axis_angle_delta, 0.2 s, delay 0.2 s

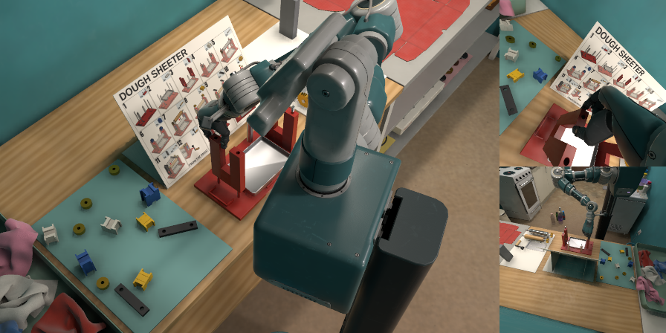R 385 -289 196, -14 4 -99, 95 -28 -14, 17, tips 16 24 124, 16 67 125, 6 45 63, -10 43 56, -22 42 51. Base. Camera -39 460 1220, 25 -55 -80, -91 -41 0

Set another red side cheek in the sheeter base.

position: 0.0 0.0 -0.9; rotation: 0.34 0.94 -0.04 0.3; gripper: 0.2; thumb: 0.4 3.9 -1.7; index: 0.5 -3.5 -1.6; middle: 0.0 0.0 0.0; ring: 0.0 0.0 0.0; little: 0.0 0.0 0.0
base: 0.0 0.0 0.0
